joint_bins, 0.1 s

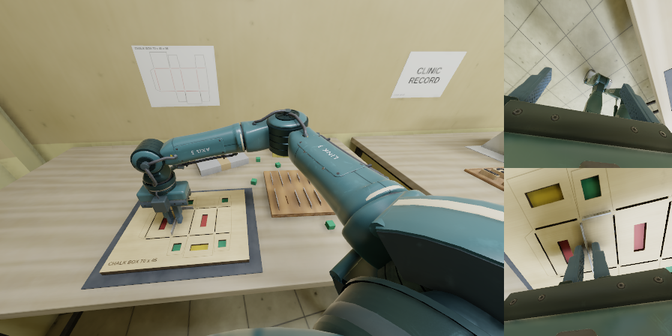R joints 95 19 -100 86 -85 82 96, 487 -45 33, 1 1 -100, -49 -87 -1, 14. L joints 77 80 -60 118 -84 106 -125, 360 369 127, 0 0 -100, 30 -95 0, 110. Torso joints 331. Base. Head -34 35. Camera 102 -50 427, 68 -46 -57, -56 -83 0

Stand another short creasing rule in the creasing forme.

128 128 128 128 128 128 128 28 128 128 128 128 128 128 128 255 128 128 128 128 128 128
